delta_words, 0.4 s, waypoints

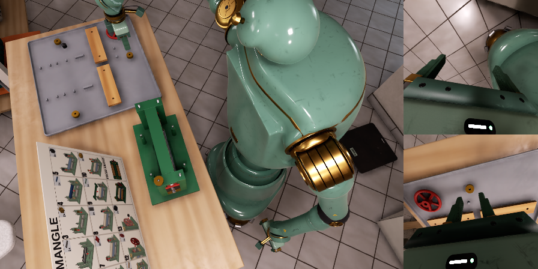R -288 816 762, 1 100 0, 38 0 -92, 37. L 311 1342 102, -1 100 -1, -35 1 94, 110. Base. Camera 1765, 1 91 42, 100 -1 0

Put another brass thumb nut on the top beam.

R left 1 down 70 away 2 tipleft 1 B500500500
